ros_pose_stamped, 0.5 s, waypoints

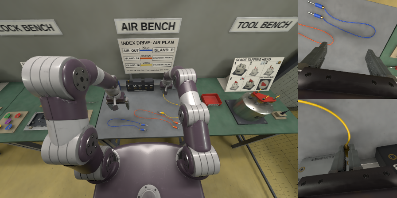R 619 -157 58, 20 0 -98, 0 100 0, 12. L 378 172 200, 0 0 -100, 0 100 0, 94. Base. Camera 16 -2 783, 58 -2 -81, -3 -100 0
right_pose: {position: {x: 0.6194, y: -0.1571, z: 0.0582}, orientation: {x: -0.001, y: 0.995, z: -0.001, w: 0.102}}
right_gripper: {position: 0.0125}
left_pose: {position: {x: 0.3775, y: 0.1716, z: 0.1998}, orientation: {x: 0.000, y: -1.000, z: 0.000, w: 0.000}}
left_gripper: {position: 0.0940}
base: {forward: 0.0000, left: 0.0000, turn_left: 0.000}

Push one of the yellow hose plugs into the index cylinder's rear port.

right_pose: {position: {x: 0.6537, y: -0.1574, z: 0.0588}, orientation: {x: -0.001, y: 0.995, z: 0.000, w: 0.103}}
right_gripper: {position: 0.0000}
left_pose: {position: {x: 0.3767, y: 0.1716, z: 0.2001}, orientation: {x: 0.000, y: -1.000, z: 0.000, w: 0.000}}
base: {forward: -0.0002, left: 0.0000, turn_left: 0.000}
